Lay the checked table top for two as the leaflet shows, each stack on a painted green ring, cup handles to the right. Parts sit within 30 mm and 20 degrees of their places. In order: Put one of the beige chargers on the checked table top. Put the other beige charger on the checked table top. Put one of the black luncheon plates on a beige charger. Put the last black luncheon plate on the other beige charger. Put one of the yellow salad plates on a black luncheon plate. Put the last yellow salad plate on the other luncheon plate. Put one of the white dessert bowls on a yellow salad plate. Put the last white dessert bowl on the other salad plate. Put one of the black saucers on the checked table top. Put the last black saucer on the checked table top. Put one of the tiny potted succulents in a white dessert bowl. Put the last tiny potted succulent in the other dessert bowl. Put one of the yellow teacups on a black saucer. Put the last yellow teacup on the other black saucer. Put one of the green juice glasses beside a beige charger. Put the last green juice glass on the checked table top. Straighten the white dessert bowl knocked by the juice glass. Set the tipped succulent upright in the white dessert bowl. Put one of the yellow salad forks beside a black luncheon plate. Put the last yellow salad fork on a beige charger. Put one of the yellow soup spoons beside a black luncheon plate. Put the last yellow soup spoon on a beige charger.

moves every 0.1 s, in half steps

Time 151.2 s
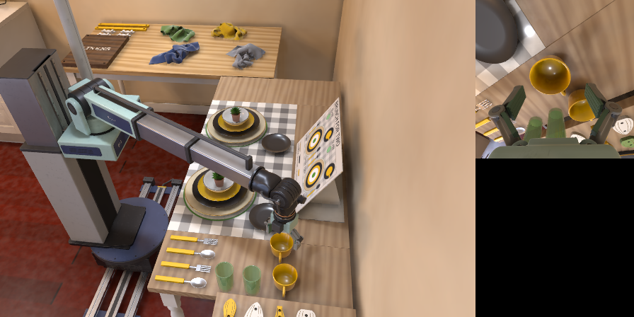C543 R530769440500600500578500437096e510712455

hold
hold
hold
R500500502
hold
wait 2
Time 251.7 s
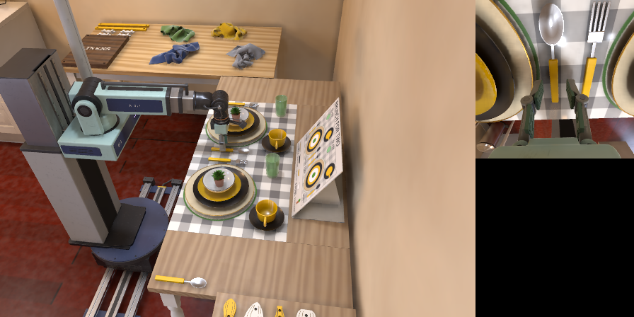C543 R477779577500600500485500401040e452722577

R489392466
R483392442
R475412416
R469436394
R463460379
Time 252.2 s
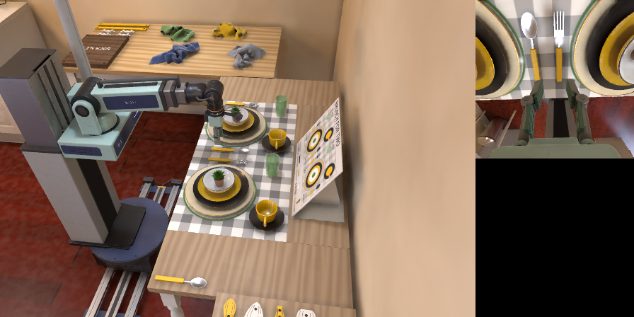C543 R472760561500600500485500401040e448706566

R464472373
R463480369
R465484369
R464488367
R465490369
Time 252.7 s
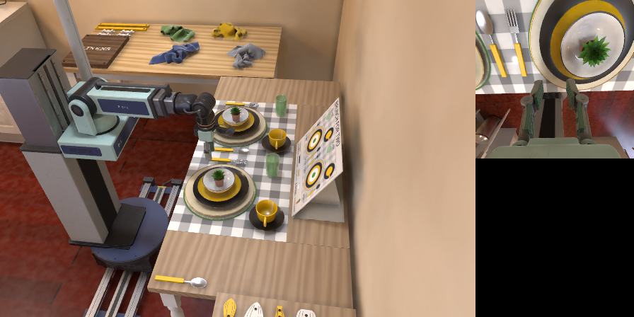C543 R465756534500600501485501401040e442702544

R464492367
R464496367
R466500366
R467506368
R467512368
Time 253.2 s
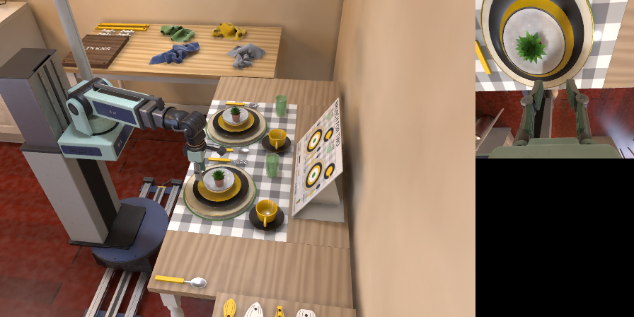C543 R458756505500600501485501401040e438701521

R467516368
R469522368
R469524370
R469530370
R470532372
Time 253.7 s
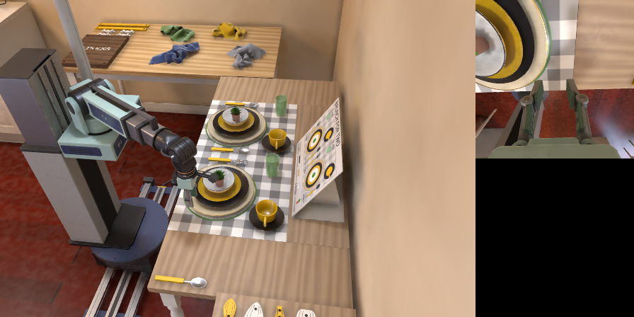C543 R451761477500600501485501401040e434705497

R472534371
R472534371
R472534371
R472532371
R472532371
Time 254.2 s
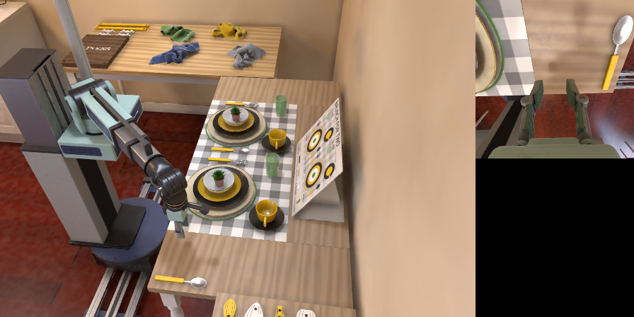C543 R446768450500600500485501401040e431711472

R474530371
R474528371
R474528371
R474528381
R476526397
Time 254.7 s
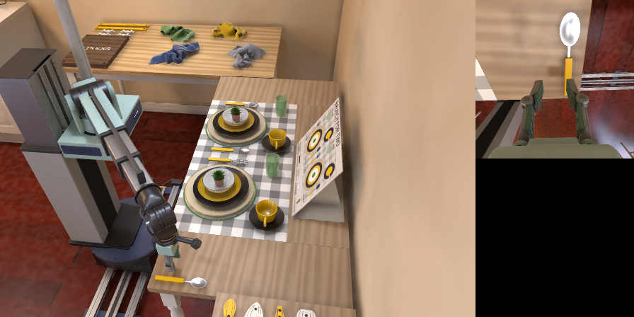C543 R440774423500600500485500401040e428716446

R483518432
hold
hold
R500500498
hold
hold
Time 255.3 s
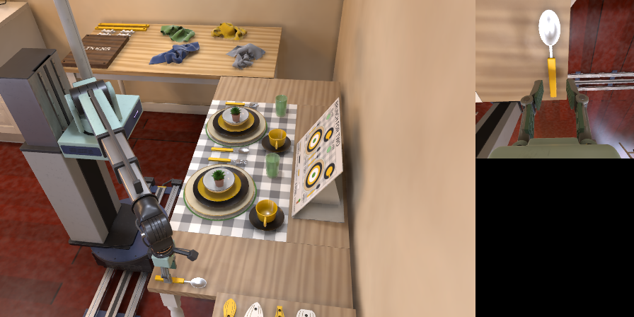C543 R439776416500600500485500401040e426718438

R499528504
R496556509
R496566509
R498556507
R499534502
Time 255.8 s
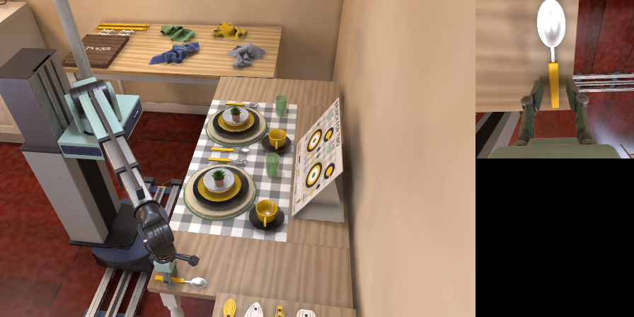C543 R438786418500600500485500401040e426726439

hold
hold
hold
R500500500500500500460
hold
hold
